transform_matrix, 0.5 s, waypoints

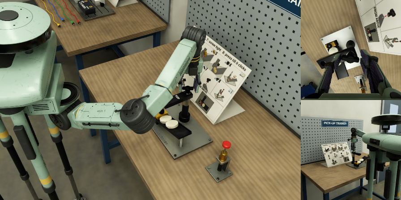R 731 56 206, 0 0 -100, 100 2 0, 54. Base. Camera 469 -876 1037, 8 72 -69, 99 -10 1
matrix: -0.021 1.000 0.004 0.731 1.000 0.021 0.003 0.056 0.003 0.004 -1.000 0.206; gripper: 0.054
base: 0.000 0.000 0.000

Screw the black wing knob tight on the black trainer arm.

matrix: -0.904 0.427 0.008 0.732 0.427 0.904 -0.002 0.056 -0.008 0.002 -1.000 0.206
